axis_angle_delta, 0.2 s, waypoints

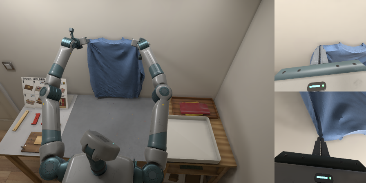R 988 -118 650, 90 19 -40, -6 95 31, 4. L 977 271 652, 90 -16 -40, -4 -95 30, 4. Base. Camera -257 -174 1349, 71 3 -70, 5 -100 2

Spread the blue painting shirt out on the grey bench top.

right position: -0.1 0.0 0.0; rotation: -0.02 -0.68 0.74 0.1; gripper: 0.4
left position: -0.1 0.0 0.0; rotation: -0.56 -0.65 -0.51 0.1; gripper: 0.3
base: 0.0 0.0 0.0
